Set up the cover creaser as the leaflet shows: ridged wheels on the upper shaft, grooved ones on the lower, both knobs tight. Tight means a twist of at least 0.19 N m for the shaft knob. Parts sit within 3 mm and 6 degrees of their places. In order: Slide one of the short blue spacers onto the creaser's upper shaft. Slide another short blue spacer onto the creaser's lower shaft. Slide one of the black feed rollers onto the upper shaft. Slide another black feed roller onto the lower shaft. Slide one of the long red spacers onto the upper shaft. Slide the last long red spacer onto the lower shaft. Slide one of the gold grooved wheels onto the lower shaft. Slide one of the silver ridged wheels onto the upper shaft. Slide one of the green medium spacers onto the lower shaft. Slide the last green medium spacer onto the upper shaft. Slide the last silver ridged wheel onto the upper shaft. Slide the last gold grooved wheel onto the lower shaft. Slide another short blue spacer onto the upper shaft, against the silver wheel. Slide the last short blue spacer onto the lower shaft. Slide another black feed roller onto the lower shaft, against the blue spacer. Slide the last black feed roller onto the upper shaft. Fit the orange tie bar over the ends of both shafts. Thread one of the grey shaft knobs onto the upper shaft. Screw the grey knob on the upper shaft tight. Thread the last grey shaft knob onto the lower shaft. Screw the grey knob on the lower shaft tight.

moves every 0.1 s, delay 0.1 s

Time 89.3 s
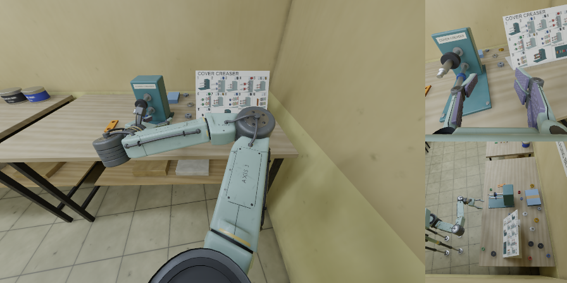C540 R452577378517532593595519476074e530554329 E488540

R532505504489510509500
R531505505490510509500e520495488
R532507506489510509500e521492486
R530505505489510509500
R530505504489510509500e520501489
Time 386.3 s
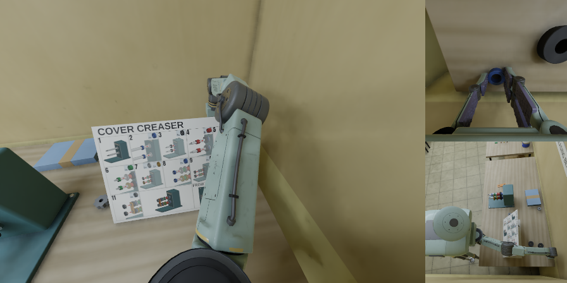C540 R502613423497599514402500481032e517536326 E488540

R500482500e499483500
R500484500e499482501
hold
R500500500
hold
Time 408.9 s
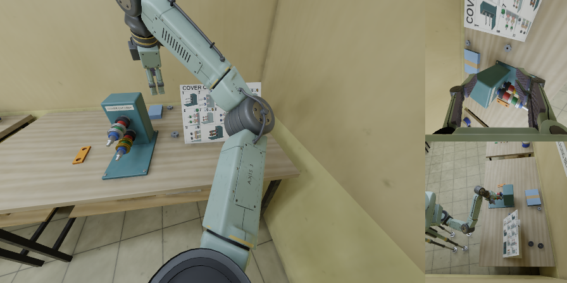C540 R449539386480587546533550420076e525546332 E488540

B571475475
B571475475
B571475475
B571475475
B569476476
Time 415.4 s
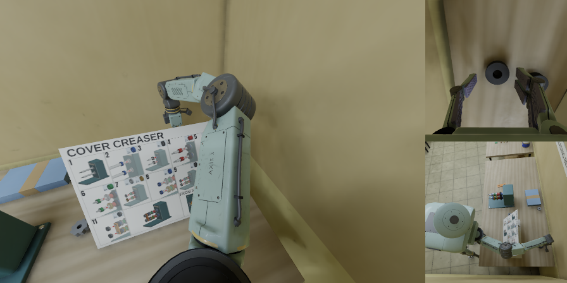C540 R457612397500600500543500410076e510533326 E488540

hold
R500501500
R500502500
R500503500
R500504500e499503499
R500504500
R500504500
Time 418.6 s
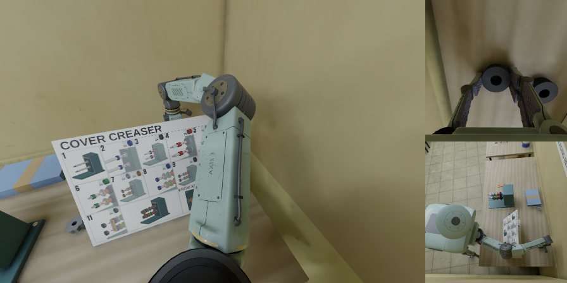C540 R457613397500600500543500410052e510533326 E488540

R500498500
R500491500e499492499
R500483500e499484499
R500480500e500480500
R500485500e500484501
hold
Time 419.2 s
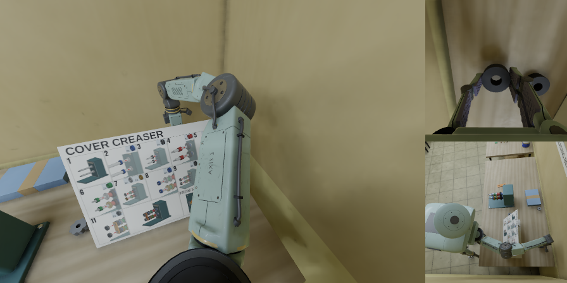C540 R457612397500600500543500410052e510533326 E488540

hold
R500500500
hold
hold
hold
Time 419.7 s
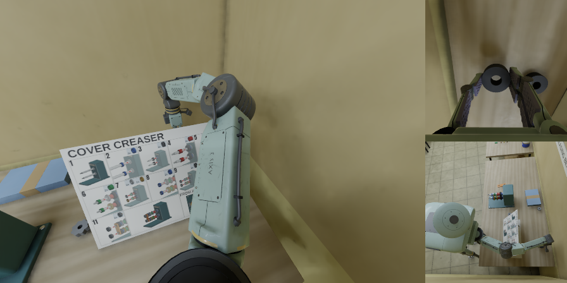C540 R457612397500600500543500410052e510533326 E488540

R499498500501499500500
R497495499e503499499
R493490497503498501500e506499498
R490485496504497501500e509499497
R487477495506495502500e512497496
R484468493507494503500e514496495
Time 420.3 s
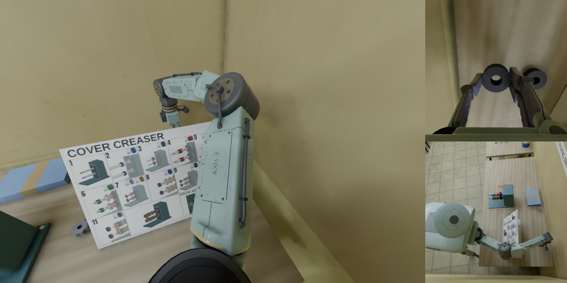C540 R453606395498600506548506412052e513532325 E488540

R483460493509494503500e516495493
R483451492511494504500e517495492
R485442492512494505500e519495491
R489438491512495505500e518497492
R493436492511496505500e517499493
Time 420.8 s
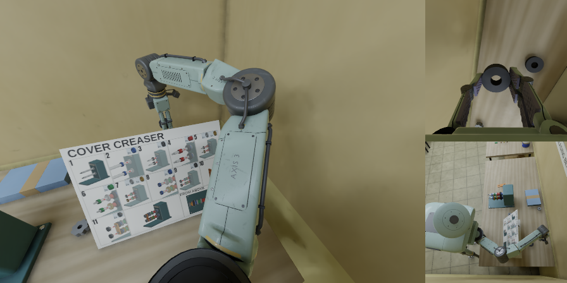C540 R445579391489596525555527421052e522529320 E488540

R497439492510497505500e515501495
R502440492510498505500e514501496
R505443491510499504500e512500496
R507448491508500504500e509500496
R507456492506501503500e505499497
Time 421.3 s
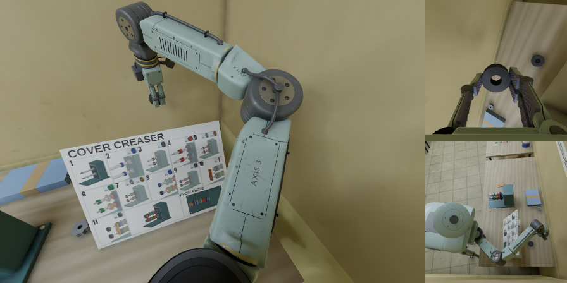C540 R446550387481589541555544429052e529529318 E488540

R507467494505501502500
R505479496e502499498
R502491498
R500498499500500500500
hold
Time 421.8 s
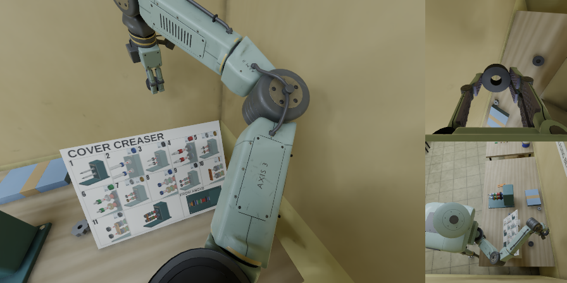C540 R448540385479587545553549431052e530529317 E488540

R500500500
hold
B497501501
B491503503
B483505506
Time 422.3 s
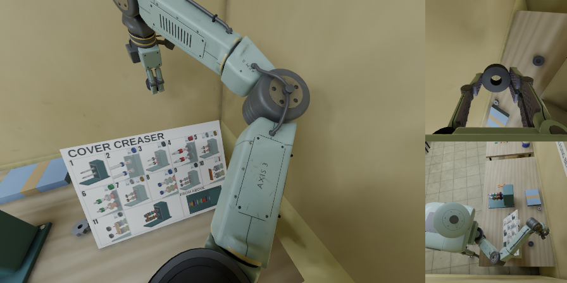C540 R448540385479587545553549431052e530529317 E488540

B475507509
B467510511
B459512513
B452514516
B447515519
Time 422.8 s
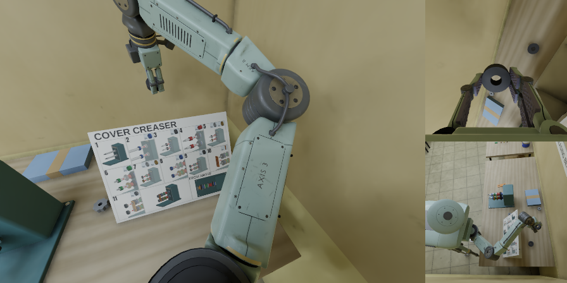C540 R448540385479587545553549431052e530529317 E488540

B441517520
B438518521
B433519523
B430520524
B428521525
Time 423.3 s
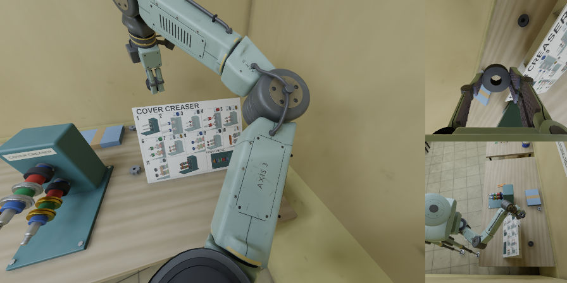C540 R448540385479587545553549431052e531529321 E488540

B427521525
B427520525
B428520524
B432520523
B435519523
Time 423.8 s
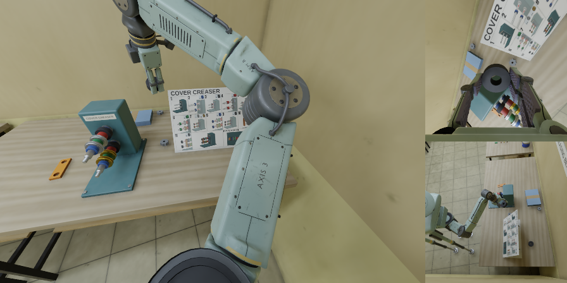C540 R448539385479587545553549431052e530529317 E488540

B437518522
B442516520
B447515518
B455513515
B462512513
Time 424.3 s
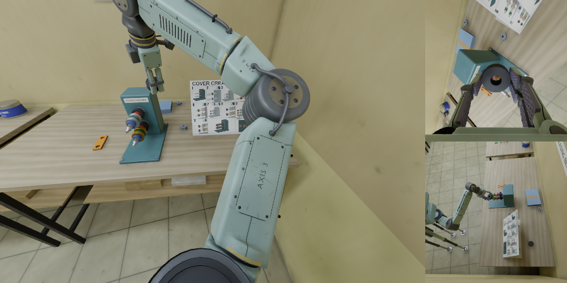C540 R448540385479587545553549431052e530529317 E488540

B468510511
B476507509
B484505506
B493502503
hold
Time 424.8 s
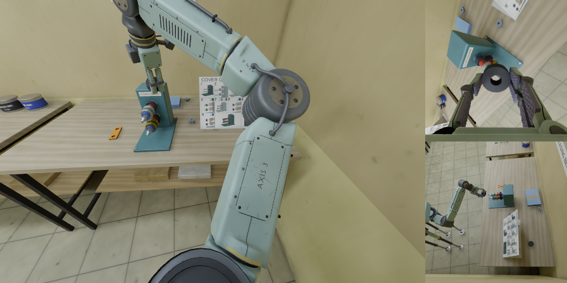C540 R448540385479587545553549431052e530529317 E488540

hold
hold
hold
R499505498502499498500
R499511497505498496500e504507503
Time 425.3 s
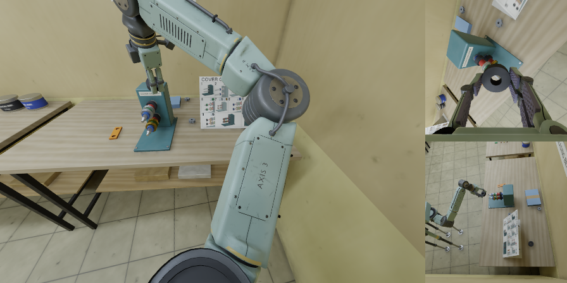C540 R448540385480587546554549431052e530529317 E488540

R498518496509497493500e506513506
R496522495511496490500e506517509
R495524494512495489500e505517509
R495525493512495489500e503519510
R496524494511496490500e502519510
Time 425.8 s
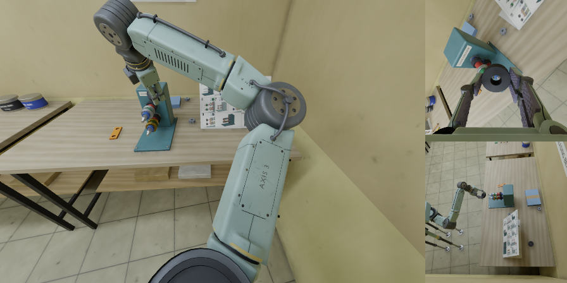C540 R446551382489579561566551445052e533537321 E488540

R496524495512495490500e501520510
R496524495512495489500e500519509
R496524494512496489500
R495523493512496490500
R495523493512495490500
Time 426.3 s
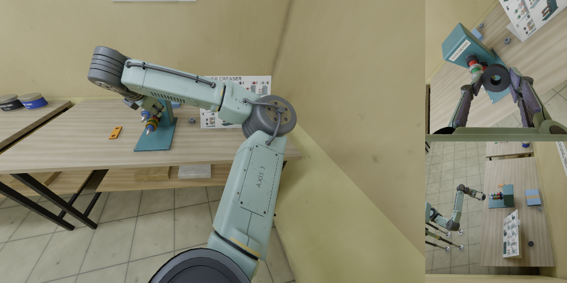C540 R444563379497565576579548462052e533544324 E488540

R496524494512495489500
R496524495512496489500
R496524494512495490500
R496523493512495490500e494506506
R496524494512495490500e491513510
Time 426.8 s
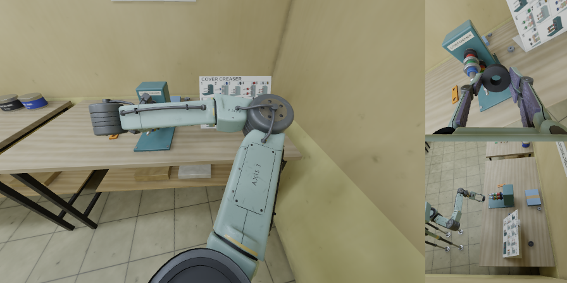C540 R442576376501547588590538479052e532544325 E488540

R495524494512496490500
R496524494512496489500
R496523494512496489500
R495524495512496489500
R492524495512495490500
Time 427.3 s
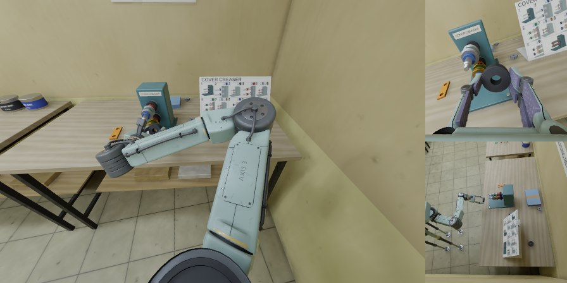C540 R439589373501526597597523493052e524547329 E488540

R487522497511495490500
R481521499512495489500
R473519501512496490500
R469518502511496490500
R474513503508497492500
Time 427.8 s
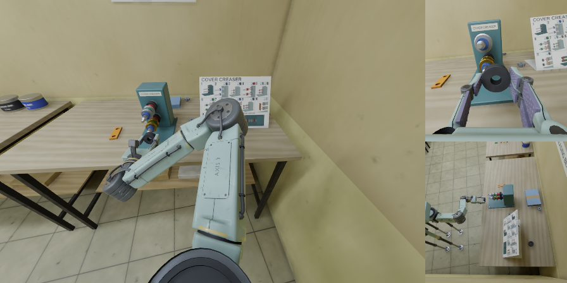C540 R428599373496505600600505504052e506551334 E488540

R484508502506497495500
R493504501
hold
hold
hold
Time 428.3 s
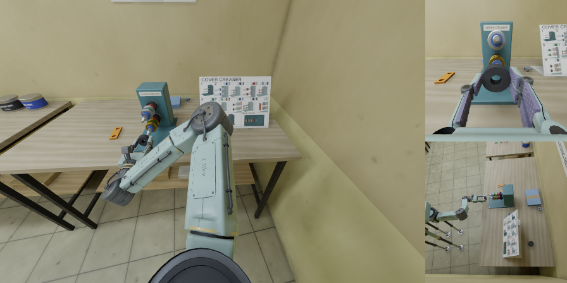C540 R424601374493500600600501507052e501552335 E488540

hold
hold
hold
R500500501
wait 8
R500500501
R500500503
R501500505
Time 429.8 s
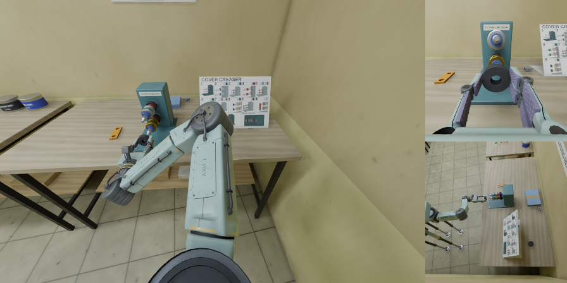C540 R424601374493500600600501507052e501552335 E488540

R501501506501500499500
R500501506
R500500506
R500500506
R500500506
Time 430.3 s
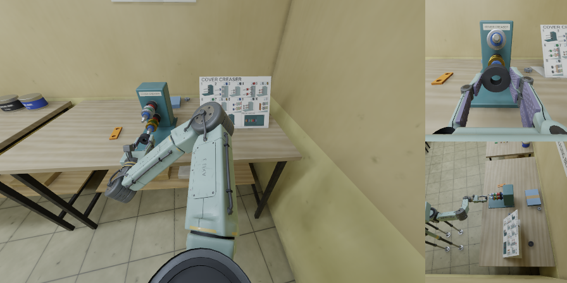C540 R424602377494500600600500506052e502552335 E488540

R499500506
R500500506
R500500506
R500500506
R499500506
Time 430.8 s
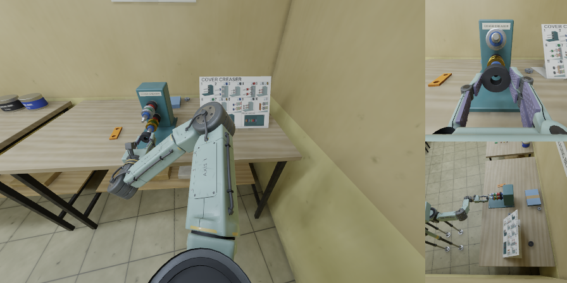C540 R424602380493500600600500507052e502553335 E488540

R499499506
R500499506
R500499506
R500500506
R500500506
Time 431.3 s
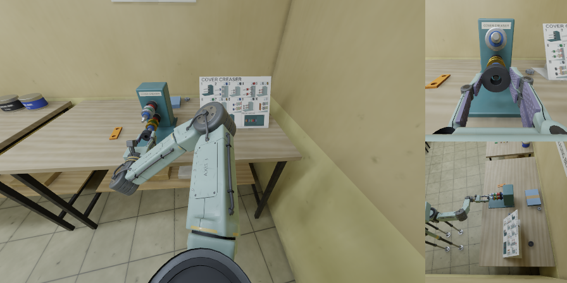C540 R424601383493500600600500507052e503553335 E488540

R500500506
R500500506
R500500505
R500500505e502504501
R499500506
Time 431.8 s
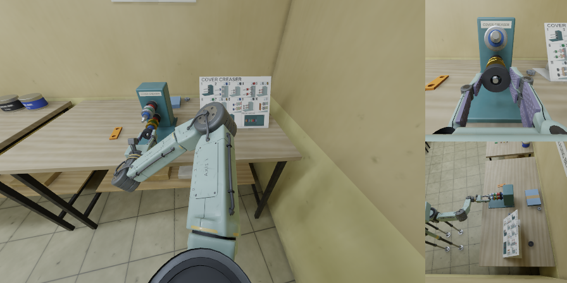C540 R424602387493500600600500507052e504553335 E488540

R499499507e503507501
R499499506
R500499506e504507501
R500499507
R500500507
